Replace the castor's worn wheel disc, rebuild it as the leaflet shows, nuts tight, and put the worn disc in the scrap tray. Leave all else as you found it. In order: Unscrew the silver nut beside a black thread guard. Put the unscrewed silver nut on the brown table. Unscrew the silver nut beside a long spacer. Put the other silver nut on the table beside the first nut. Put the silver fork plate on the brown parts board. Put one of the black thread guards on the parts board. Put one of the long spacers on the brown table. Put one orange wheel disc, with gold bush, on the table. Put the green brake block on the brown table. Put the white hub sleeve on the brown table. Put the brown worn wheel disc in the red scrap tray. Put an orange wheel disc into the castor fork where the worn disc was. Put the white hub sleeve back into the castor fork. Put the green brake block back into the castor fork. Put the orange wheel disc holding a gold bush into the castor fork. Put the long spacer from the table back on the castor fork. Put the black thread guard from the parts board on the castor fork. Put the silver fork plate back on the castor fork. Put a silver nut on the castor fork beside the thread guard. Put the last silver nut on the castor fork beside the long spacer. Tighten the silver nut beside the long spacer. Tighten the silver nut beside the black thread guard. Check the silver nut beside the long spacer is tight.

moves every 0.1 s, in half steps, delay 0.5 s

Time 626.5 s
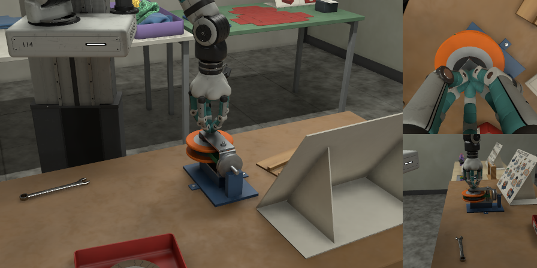C526 R507634530500600499502499400002t500491645i508496646m506507646r495507645l492498646e451493563

R500506502500574500500
R500508500500572498500
R498508500500572498500
R498506500500574498500
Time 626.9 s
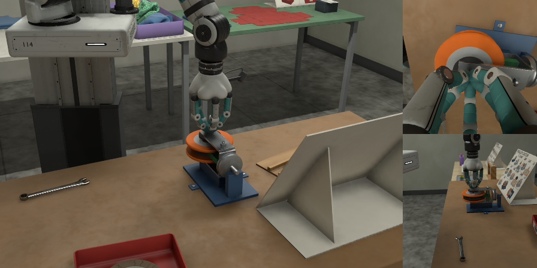C526 R507634530500600500451500413002t500491645i508497646m506507646r495507645l492498646e451493563

R500506502500574500500
R500506502500572500500
R498508502498566500500
R498506500498556500500
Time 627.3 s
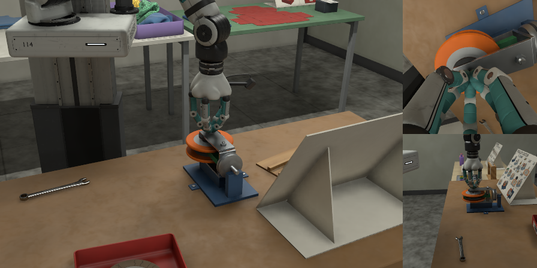C526 R507634530500600500413500450002t500491645i508497646m506507646r495508646l492498646e451493562

R498506500500536500500
hold
hold
R498498500
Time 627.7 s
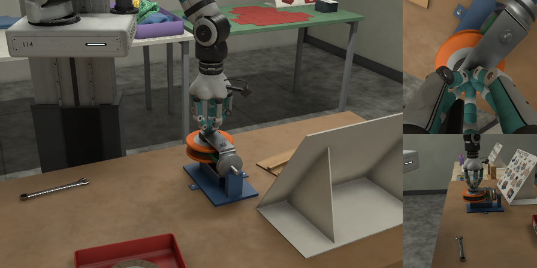C526 R507634530500600500400500501002t500491645i508497646m506507646r495508646l492498646e451493563

hold
hold
hold
R498498502
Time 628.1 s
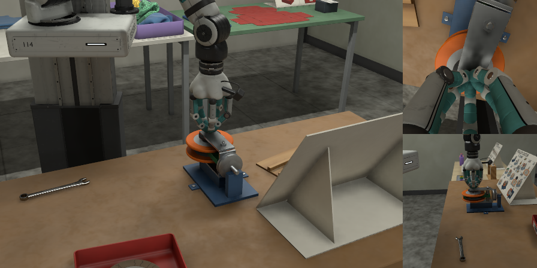C526 R507634530500600500403500522002t500491645i508497646m506507646r495508646l492498646e451493563

hold
hold
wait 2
Rt500502499i496501497m496495497r502496497l505501497
Rt500497500i501500499m500500499r499500499l499499499
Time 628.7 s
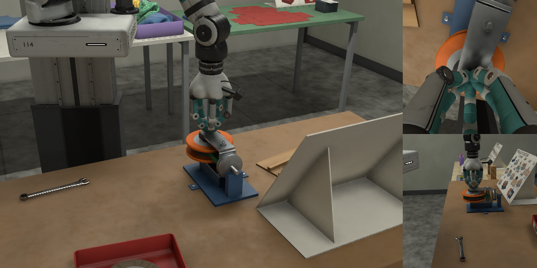C526 R507634530500600500402500522002t500491645i508497646m506507646r495508646l492498646e450493563

Rt500491501i508497500m504506500r495506500l492497500
Rt500490501i511497501m506509501r493508501l489496501
hold
Rl494498501
hold
Rm501501500
hold
R498500502
